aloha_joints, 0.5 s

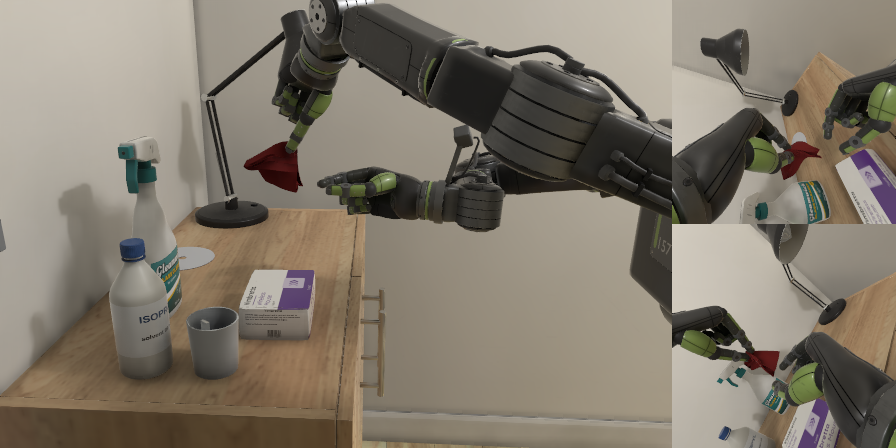R joints 69 42 -78 128 -17 -96 172, 549 -151 188, 92 40 2, 40 -92 2, 9, tips 15 29 124, 15 64 126, 7 43 75, -10 40 67, -21 40 59. L joints 111 -7 -82 41 -74 61 137, 603 -153 254, 42 -4 -90, -9 99 -8, 0, tips 14 -38 125, 16 -53 126, 6 -45 63, -10 -43 56, -22 -42 51. Torso joints 212. Camera 484 678 405, 6 -95 -32, -100 -7 0
[1.932, -0.117, -1.438, 0.711, -1.283, 1.071, 2.396, 0.00, 0.014, -0.038, 0.125, 0.016, -0.053, 0.126, 0.006, -0.045, 0.063, -0.010, -0.043, 0.056, -0.022, -0.042, 0.051, 1.207, 0.738, -1.367, 2.231, -0.289, -1.680, 3.005, 0.10, 0.015, 0.029, 0.124, 0.015, 0.064, 0.126, 0.007, 0.043, 0.075, -0.010, 0.040, 0.067, -0.021, 0.040, 0.059, 0.212]

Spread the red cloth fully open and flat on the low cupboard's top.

[1.933, -0.118, -1.439, 0.712, -1.284, 1.069, 2.398, 0.00, 0.017, -0.052, 0.121, 0.019, -0.038, 0.120, 0.006, -0.045, 0.063, -0.010, -0.043, 0.056, -0.022, -0.042, 0.051, 1.092, 0.439, -1.326, 1.989, -0.640, -1.850, 3.011, 0.09, 0.015, 0.030, 0.125, 0.015, 0.064, 0.126, 0.006, 0.043, 0.074, -0.010, 0.040, 0.066, -0.021, 0.040, 0.059, 0.212]
